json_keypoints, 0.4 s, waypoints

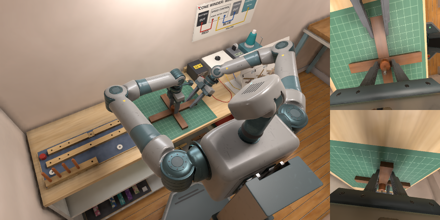R 558 -125 20, -3 64 -76, -100 -5 0, 39. L 552 -12 36, 0 0 -100, -100 -1 0, 49. Base. Camera -155 410 1101, 54 -27 -80, -42 -90 3
{"right": {"points": [561.8, -202.6, 112.1, 587.8, -124.0, 20.3, 528.3, -126.7, 20.5]}, "left": {"points": [552.6, -12.4, 155.8, 518.0, -12.8, 35.8, 586.8, -11.8, 35.7]}, "base": [0.0, 0.0, 0.000]}

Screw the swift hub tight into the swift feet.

{"right": {"points": [561.8, -203.0, 112.0, 599.5, -123.8, 20.1, 516.2, -127.5, 20.5]}, "left": {"points": [552.7, -11.9, 155.7, 519.6, -12.2, 35.8, 585.4, -11.4, 35.7]}, "base": [0.0, -0.1, 0.000]}
